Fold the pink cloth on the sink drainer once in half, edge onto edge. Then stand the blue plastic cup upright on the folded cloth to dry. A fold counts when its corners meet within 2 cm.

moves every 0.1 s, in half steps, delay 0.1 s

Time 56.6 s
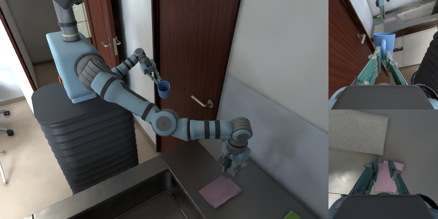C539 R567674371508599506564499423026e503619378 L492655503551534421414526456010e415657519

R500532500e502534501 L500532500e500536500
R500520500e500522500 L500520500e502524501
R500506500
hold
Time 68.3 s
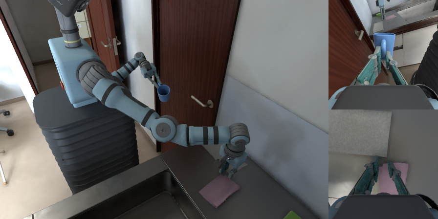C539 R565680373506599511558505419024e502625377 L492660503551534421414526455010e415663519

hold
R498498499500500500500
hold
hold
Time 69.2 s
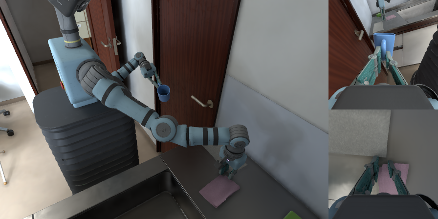C539 R565681373506599510558504419024e503626378 L492660503551534421414526455010e415663519

R500508500
R500500500
hold
hold
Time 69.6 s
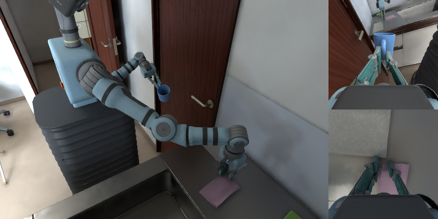C539 R565682373506599509558504419024e503626378 L491660503551534421414526455010e415663519

hold
hold
hold
R500502500
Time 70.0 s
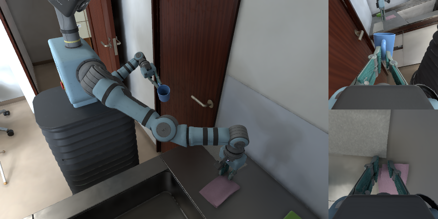C539 R565682373506599509558504419024e503626378 L492660503551534421414526455010e415663519

R500504500502500501500
hold
hold
hold
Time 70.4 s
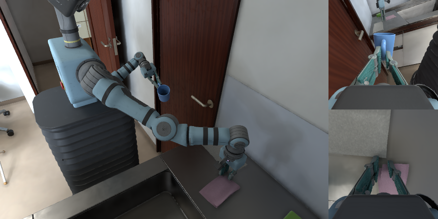C539 R565682373506599510558504419024e503625378 L492660503551534421414526455010e415663519

R499504502500500500490
R499506502
R496506502502500501500
R495506504503500502500
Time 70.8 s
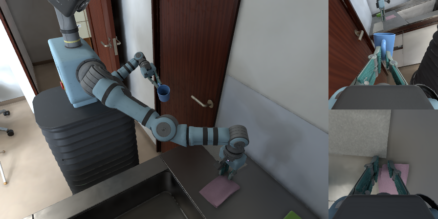C539 R565682373506599509558504419024e503626378 L492660503551534421414526455010e415663519

hold
hold
hold
hold
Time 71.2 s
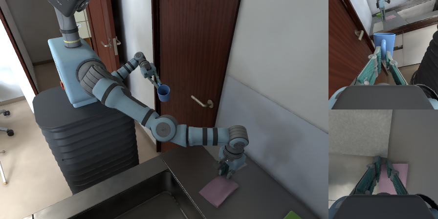C539 R565682373506599510558505419013e503626378 L492660503551534421414526455010e415663519

R500504500502500501497
hold
hold
hold
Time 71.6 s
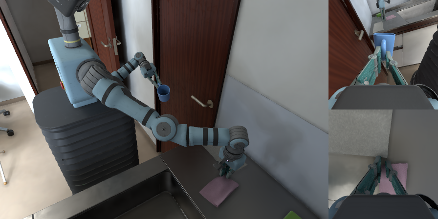C539 R565682373505599511558506419011e503625378 L492660503551534421414526455010e415663519

R498504503
R495504507
R497496505
R498486503500500500500
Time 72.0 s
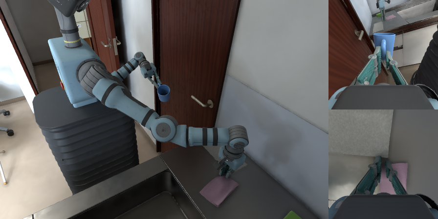C539 R565682374505599511558505419011e502626378 L492660503551534421414526455010e415663519

R499470504498500499500
R498456506495496497503
R496450509495494497500
R494452508495496497500
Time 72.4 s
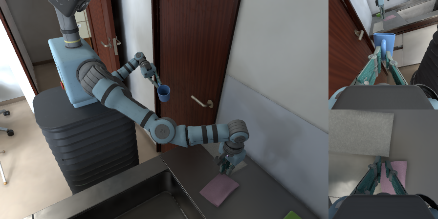C539 R565676375507599508559503419011e501626375 L492660503551534421414526456010e415663519

R497470505
R499492502500498500500
hold
R499500502
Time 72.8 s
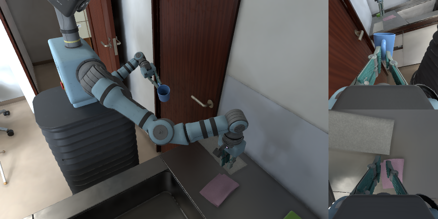C539 R564669376509599506561499420014e500626374 L492660503551534421414526455010e415663519

R499498502
hold
hold
R497508501500488500515
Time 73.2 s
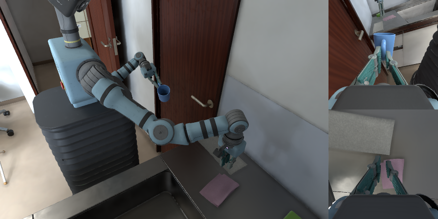C539 R564670376508599506561500421014e500626374 L492660503551534421414526455010e415663519

R496516499499474502500
R494522498498462503500
R492526497495456504500
R489528498495452504500
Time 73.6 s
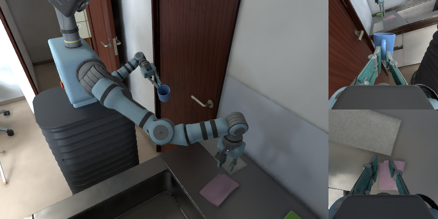C539 R563673376506600507574500432029e501626375 L492660503551534421414526455010e415663519

R491528499495452504500
R493524500496458502500
R494516498499468502500
R497508498499484502500
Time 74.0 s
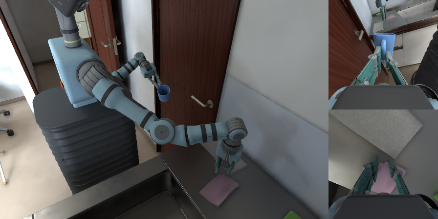C539 R561679375501600505592501461029e501628377 L492660503551534421414526455010e415663519

hold
hold
R499500502
R500504500498500499500
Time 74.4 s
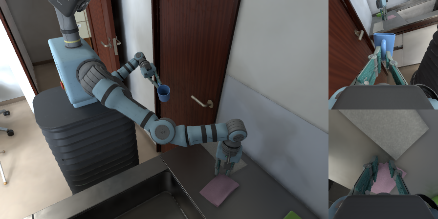C539 R561680375500600504595501468029e501628377 L492660503551534421414526455010e415663519

R499508497
R498510499
R500512500
R500512500
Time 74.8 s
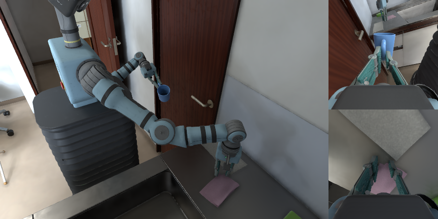C539 R561681375500600504595501468029e501629377 L492660503551534421414526455010e415663519

R500500500
R500500500
hold
hold
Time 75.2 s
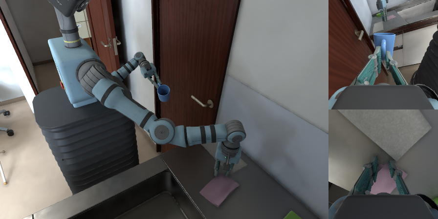C539 R561682375501600504595501468029e501629377 L492660503551534421414526455010e415663519

hold
hold
R500502500
R500504500
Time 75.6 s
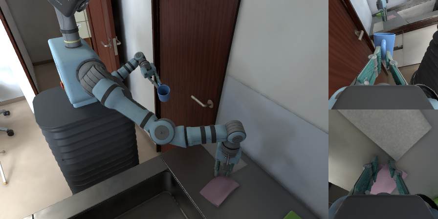C539 R561682375501600504595501468029e501629377 L492660503551534421414526455010e415663519

hold
hold
R500504500500498500500
hold
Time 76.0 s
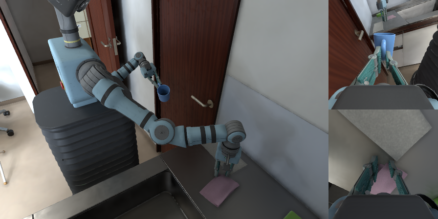C539 R561682375501600503595500468029e501629377 L492660503551534421414526455010e415663519

hold
R500504500501500498500
R499504502499500497500
hold
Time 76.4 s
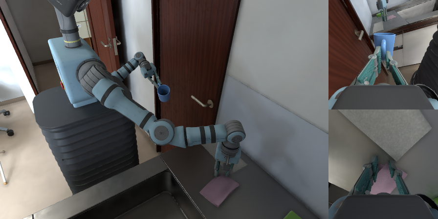C539 R561682375502600503595500469028e500629377 L492660503551534421414526455010e415663519

hold
R500504500
hold
R500504500501500498490
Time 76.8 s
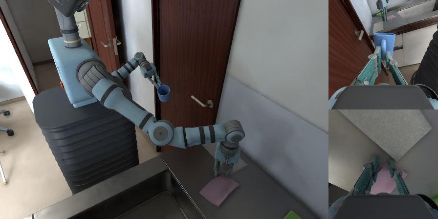C539 R561682375502600503595499469028e500630376 L492660503551534421414526455010e415663519

hold
R497504501
R497504501
R497504501
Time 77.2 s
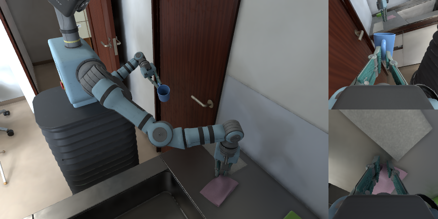C539 R560682375503600503595498469018e499630376 L492660503551534421414526455010e415663519

hold
R498504499
hold
hold
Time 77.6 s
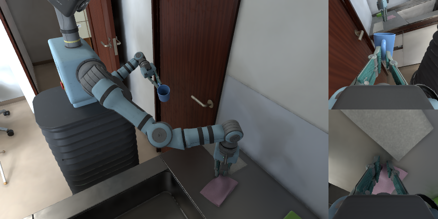C539 R560682375502600503595499469018e499631375 L492660503551534421414526455010e415663519

R500496500
R500488500
R499470502
R497454505503502499500
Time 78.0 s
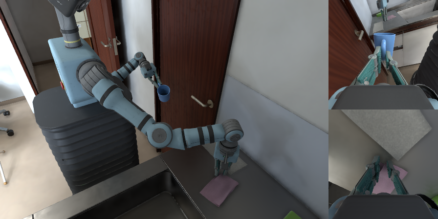C539 R560680375503600503595499469019e498630374 L492660503551534421414526456010e415663519

R497454505
R497460505
R498474503
R499486502
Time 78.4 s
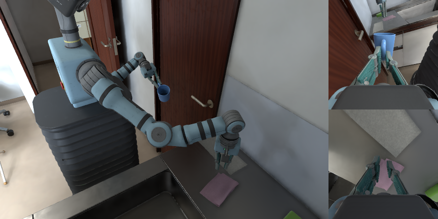C539 R559671377503600504595498468019e499628372 L492660503551534421414526455010e415663519

hold
hold
hold
hold
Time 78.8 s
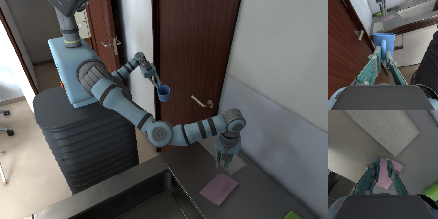C539 R559670377503600504595499468019e499627372 L492660503551534421414526455010e415663519

hold
R488496521510492500540
R474492545518482498540
R459486571524472500540
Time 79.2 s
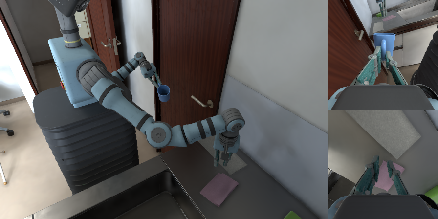C539 R558670380503600509596499472028e498627371 L492660503551534421414526456010e415663519

R447482592532466503540
R438480601533468505533
R434478603530472506500
R436478601527474506500
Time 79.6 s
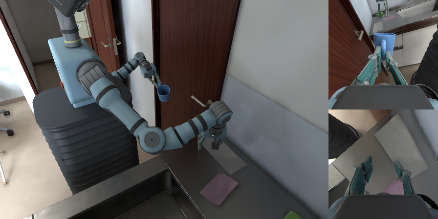C539 R546666399499596528600503494062e493628365 L492660503551534421414526456010e415663519

R434478600527476506500
R434478600527478506500
R433480602525478505500
R436480601527478504500
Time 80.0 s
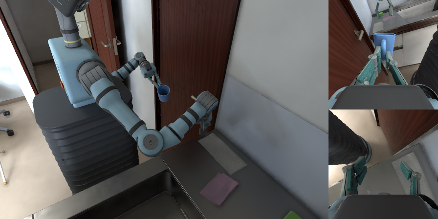C539 R532662421491590542599504511088e491631365 L492660503551534421414526456010e415663519

R436480604529478500500
R439478606531478497500
R442478606532478495500
R444478607535478495500
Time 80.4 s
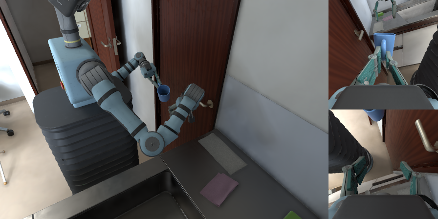C539 R519657443486581557596498527088e491640372 L492660503551534421414526456010e415663519

R444478610539478493500
R446478608542478492500
R447478602540478491500
R460482577532484493500
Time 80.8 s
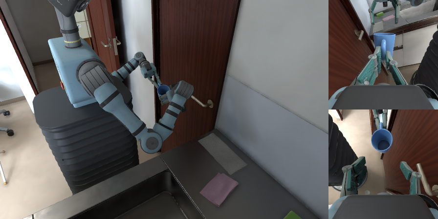C539 R508653466479565574590484540088e488652387 L492660503551534421414526455010e415663519

R472488551522488496500
R484492528514492497500
R491496516510496500500
R495498507
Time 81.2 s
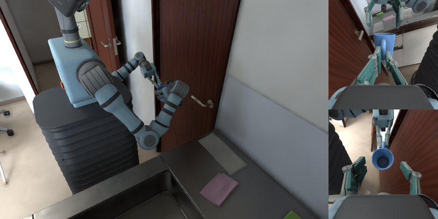C539 R502651476475554580586474544088e484658398 L492660503551534421414526455010e415663519

hold
hold
hold
hold
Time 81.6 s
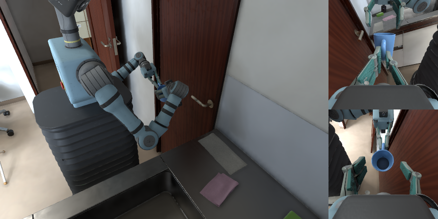C539 R502651476475553581586474544088e483659398 L492660503551534421414526455010e415663519

R495514514499502497500
R492528526
R487534537499502497500
R486534541
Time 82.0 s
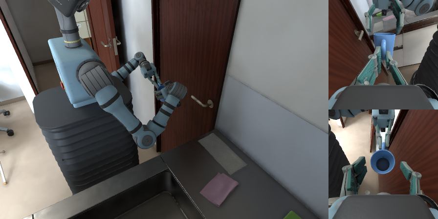C539 R501655480476553581586473543088e480661402 L492660503551534421414526455010e415663519

R487526537
R489522531498500499500
R495512518
R498504506
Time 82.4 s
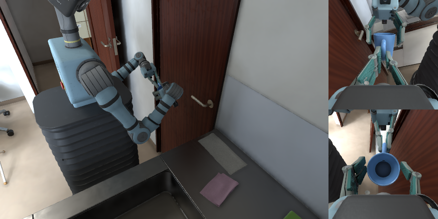C539 R498661488477554581586473543088e473665412 L492660503551534421414526455010e415663519

hold
hold
R498498499500500500473
hold
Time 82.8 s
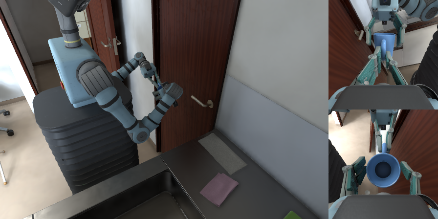C539 R499661488477554581586472543088e472665413 L492660503551534421414526455010e415663519

hold
R500500500
hold
hold
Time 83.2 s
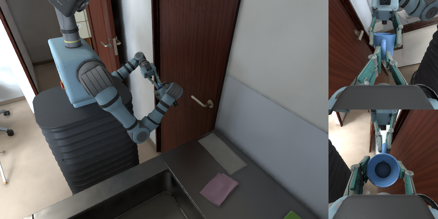C539 R498661488477554581586472543066e472665413 L492660503551534421414526456010e415663519

R500500500500500500492
hold
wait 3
L500500500500500500532
hold
